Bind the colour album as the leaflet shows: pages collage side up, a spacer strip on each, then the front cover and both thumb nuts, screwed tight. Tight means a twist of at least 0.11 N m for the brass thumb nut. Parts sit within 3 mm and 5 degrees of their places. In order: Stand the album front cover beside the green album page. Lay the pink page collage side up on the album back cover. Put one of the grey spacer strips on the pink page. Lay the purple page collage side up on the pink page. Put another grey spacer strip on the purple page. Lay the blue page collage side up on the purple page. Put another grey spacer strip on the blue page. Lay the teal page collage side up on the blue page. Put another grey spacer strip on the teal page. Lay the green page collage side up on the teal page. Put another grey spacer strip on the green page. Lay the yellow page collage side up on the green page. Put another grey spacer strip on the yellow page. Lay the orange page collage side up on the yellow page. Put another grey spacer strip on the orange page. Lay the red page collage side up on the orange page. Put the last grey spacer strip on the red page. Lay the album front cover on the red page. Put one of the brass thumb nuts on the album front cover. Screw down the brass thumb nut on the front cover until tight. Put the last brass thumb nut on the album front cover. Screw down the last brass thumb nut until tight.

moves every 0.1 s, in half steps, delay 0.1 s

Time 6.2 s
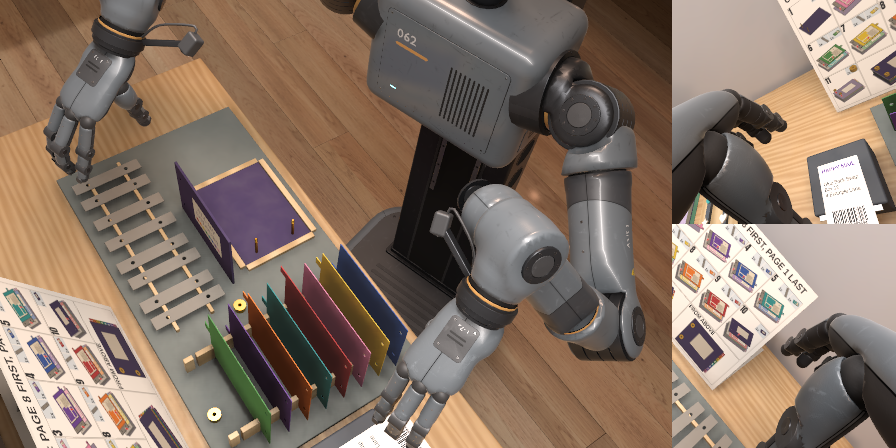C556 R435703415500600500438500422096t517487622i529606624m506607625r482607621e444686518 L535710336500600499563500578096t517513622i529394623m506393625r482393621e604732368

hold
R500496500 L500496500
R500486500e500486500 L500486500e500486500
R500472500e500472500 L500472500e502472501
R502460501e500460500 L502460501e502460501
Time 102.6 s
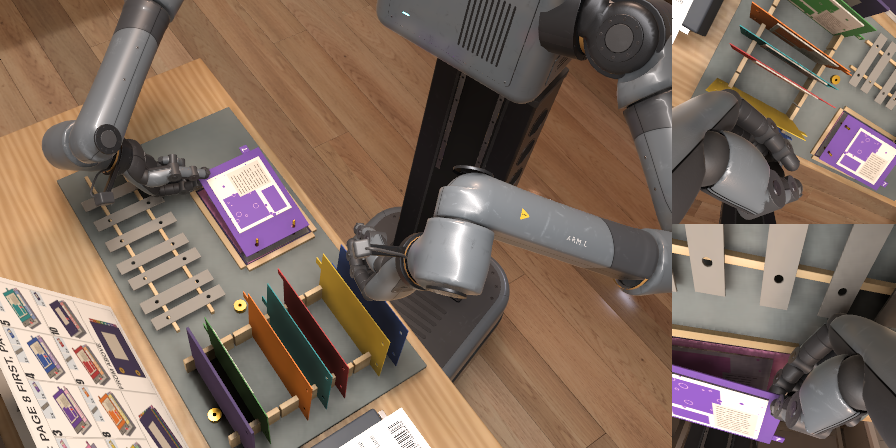C556 R457761446598510518486596524000t515542622i524549623m506551623r486543556e450696508 L519711386470536588505408539005t517464624i524442624m506442624r486442621e623693371

Rt500504498i500497498m500498499
Rt500499500i500501500m500501500
Rt500499500i500502500
Rt500499500i500502500m500502500
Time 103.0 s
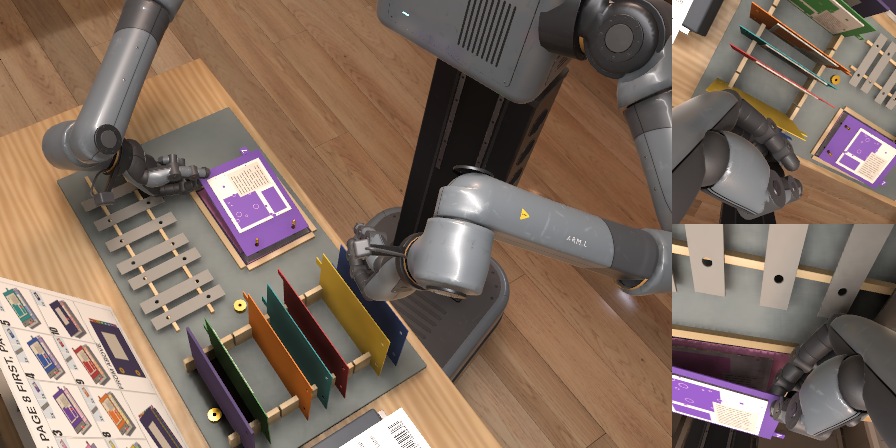C556 R457761446598510518486596524000t515539623i524550623m506552623r486543556e450696508 L519711386470536588505408539005t517464624i524442624m506442624r486442621e623693371

Rt500498500i500502500m500502500
Rt501495500i501506501m500507500r500499502
Rt501494501i501508502m500508501r500499505
Rt501495501i501508502r500500506
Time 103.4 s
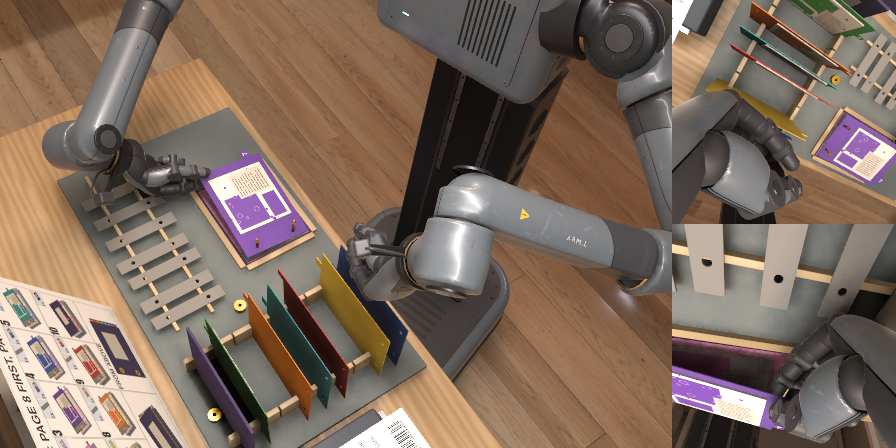C556 R457761446598510518486596524000t515537623i524553623m506555623r486543556e450696508 L519711386470536588505408539005t517464624i524442624m506442624r486442621e623693371

Rm500503501r500499505
Rt501498500r500499505
Ri500501500m500501500r500499504
Ri500501500r500499503
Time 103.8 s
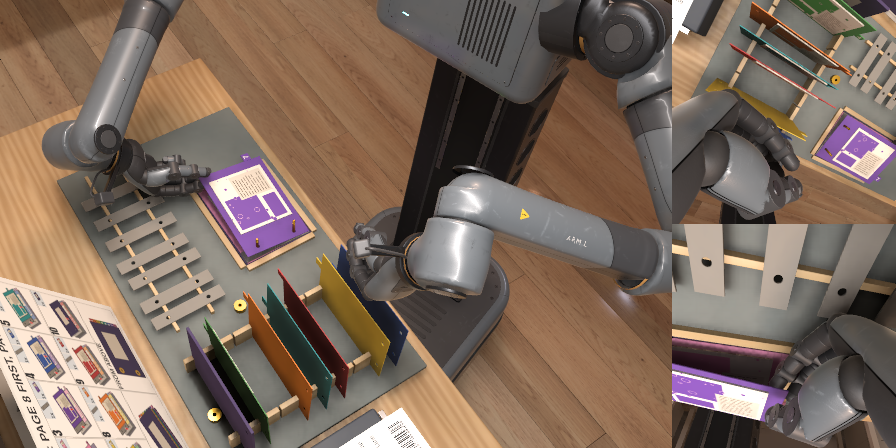C556 R457761446598510518486596524013t516532624i525561625m506561625r487541564e450696508 L519711386470536588505408539005t517464624i524442624m506442624r486442621e623693371

hold
hold
hold
R500500500501500503500
R500502500500500504500
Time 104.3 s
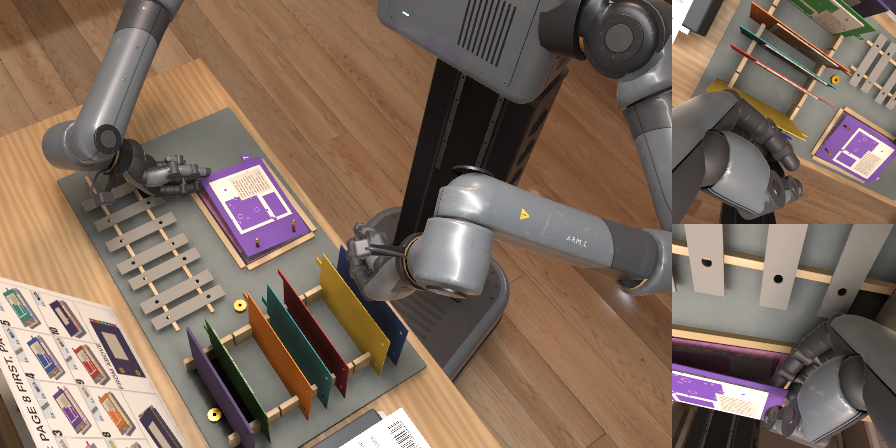C556 R457761446598511518485596524014t516532623i525562625m506562624r487540566e450696508 L519711386470536588505408539005t517464624i524442624m506442624r486442621e623693371

R502502501498500508500
R502500501498500512500
R500500500497500514500
R498502499498500512500
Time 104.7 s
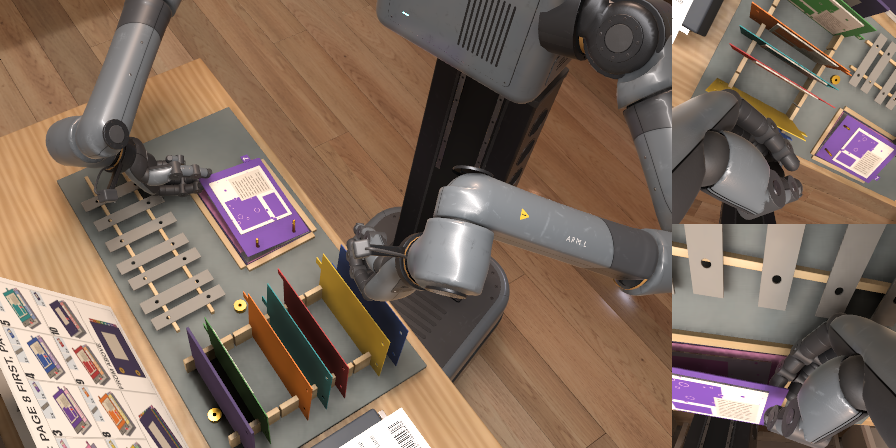C556 R457762446596519518477595522014t516532624i525562625m506562624r487540566e450694511 L519711386470536588505408539005t517464624i524442624m506442624r486442621e623693371

R499502502498500512500
R499502502498500512500
R499502502498500512500
R499502502497500514500
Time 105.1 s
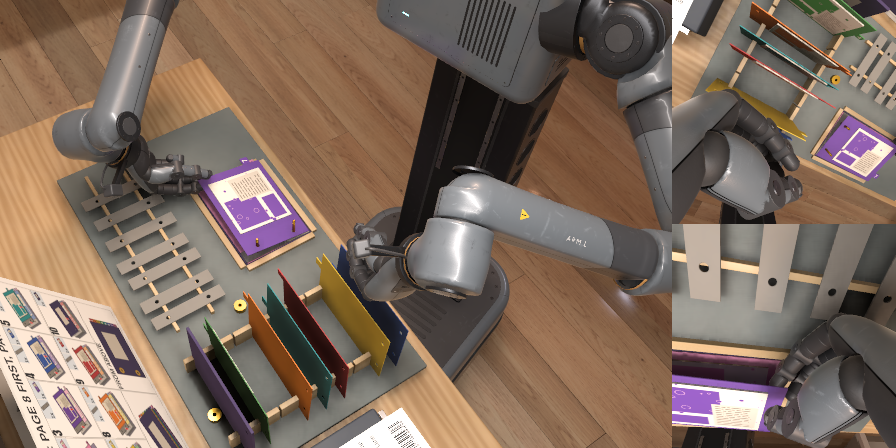C556 R457762446595527518470593521014t516532624i525562625m506562624r487540566e449693513 L519711386470536588505408539005t517464624i524442624m506442624r486442621e623693371

R501500503498500512500
R499502502499500511500
R495502504500500509500
R492502507
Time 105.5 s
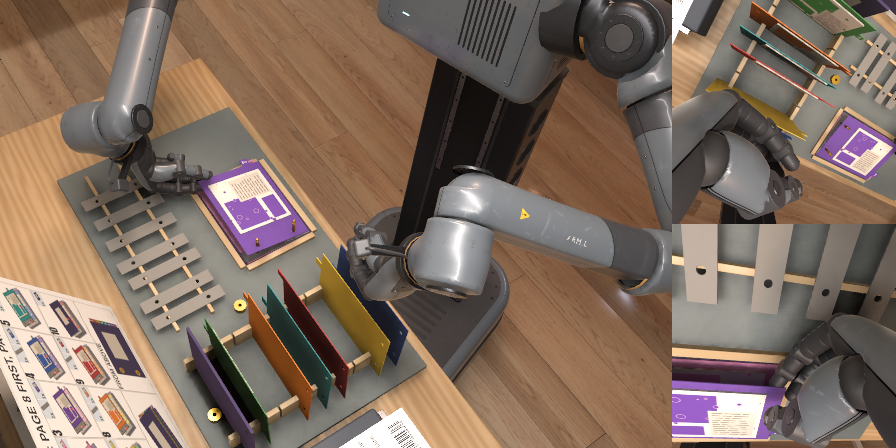C556 R456763447591536517461590519014t516532624i525562625m506562624r487540566e449691516 L519711386470536588505408539005t517464624i524442624m506442624r486442621e623693371

R488500509
R487500511
R487498511
R485496510
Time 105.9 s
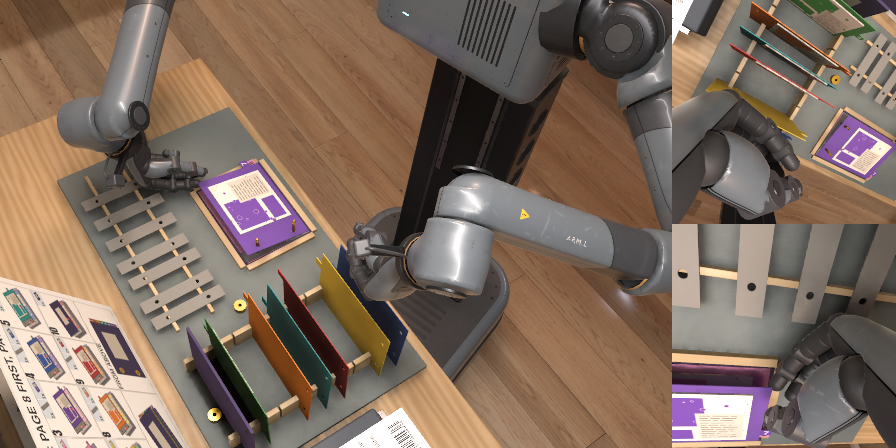C556 R454763449591537517460590519014t516532624i525562625m506562624r487540566e449691517 L519711386470536588505408539005t517464624i524442624m506442624r486442621e623693371

R481490512
R480486514
R483486513
R487488511
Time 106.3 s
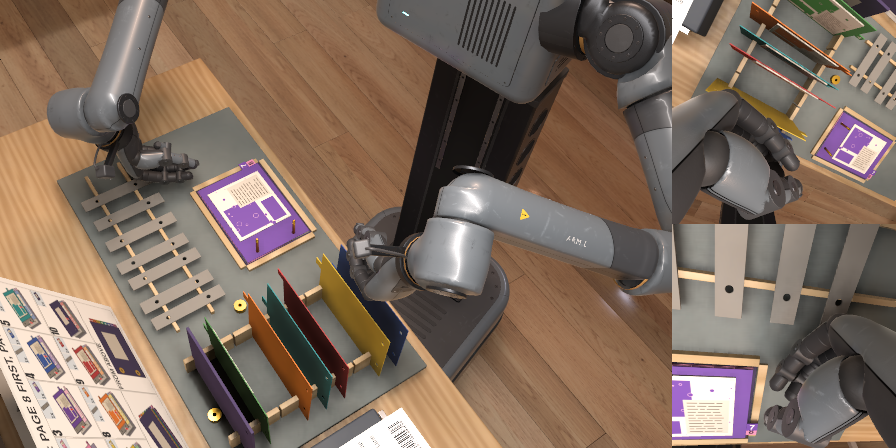C556 R449761452591537517460590519014t516532624i525562625m506562624r487540566e449688519 L519711386470536588505408539005t517464624i524442624m506442624r486442621e623693371

R492492507
hold
hold
R498498499497496501500t500497500i500503500m500503500
R497496498492492502500t500492500i501508500m500507500
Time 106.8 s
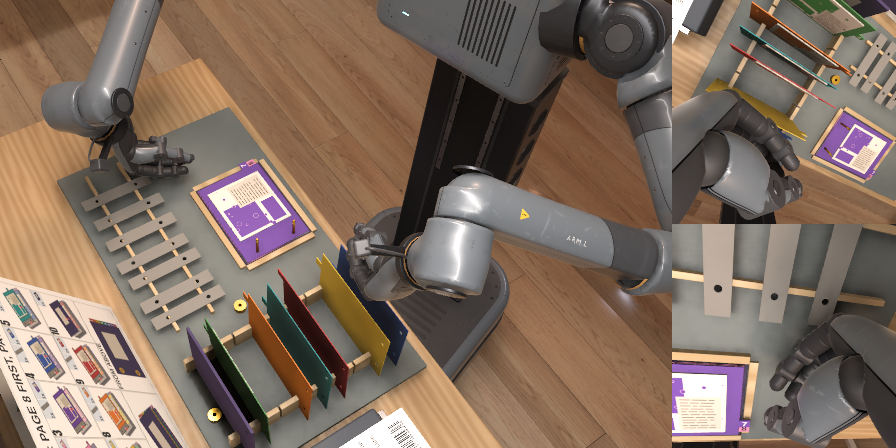C556 R448760453591537518460590519014t516531624i525562625m506562624r487540566e448688519 L519711386470536588505408539005t517464624i524442624m506442624r486442621e623693371

R491494495488484505500m500507500
R490492494484478505500
R489490491482474504500i500501500
R488488493481472505500
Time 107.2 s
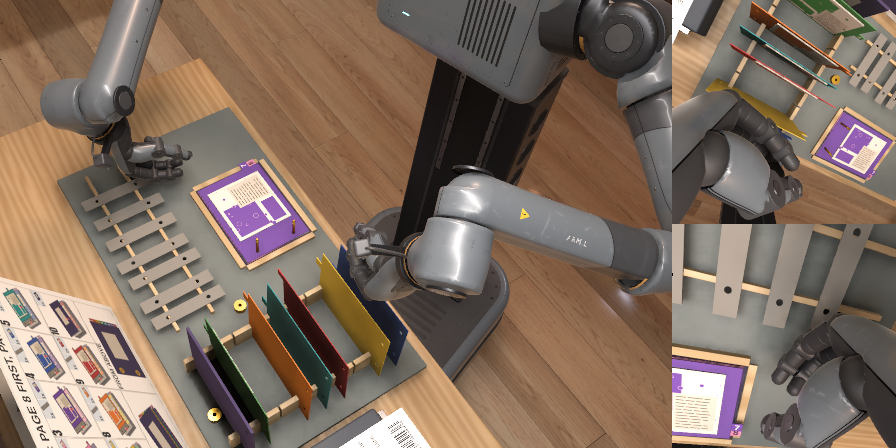C556 R447759452588541524457590507029t516524624i526570625m506569624r487540566e448687519 L519711386470536588505408539005t517464624i524442624m506442624r486442621e623693371

R486488492478472506500
R488488493479472504500
R488488493479472504500
R488488493479472504500
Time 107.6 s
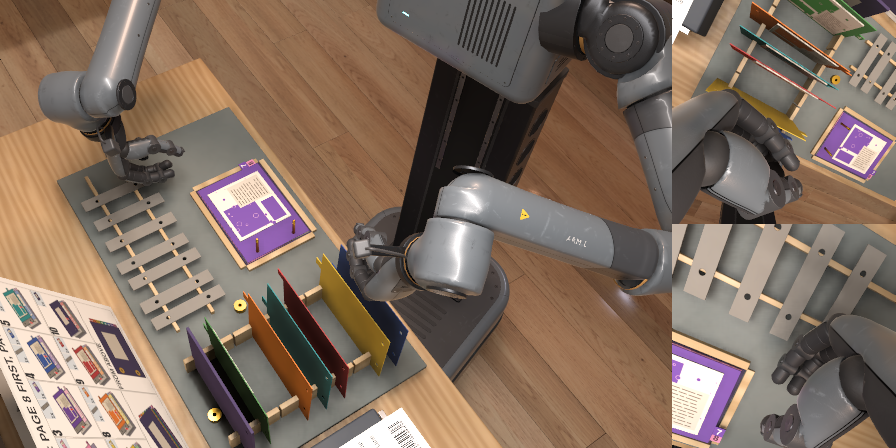C556 R443756451579549536455587481029t516524623i526570625m506570624r487540566e448685520 L519711386470536588505408539005t517464624i524442624m506442624r486442621e623693371

R489488496481472505500
R490488494481472505500
R490488494478472506500
R489488496478472506500e498482512
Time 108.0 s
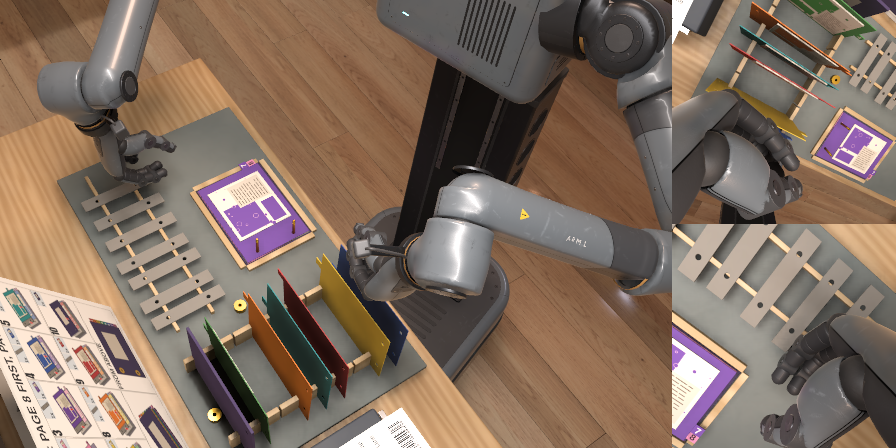C556 R440754450568558544458581458029t516524623i526570625m506570624r487540566e448683522 L519711386470536588505408539005t517464624i524442624m506442624r486442621e623693371

R490486497479472504500
R489486496479474504500
R489488496481474505500
R488490498481472505500
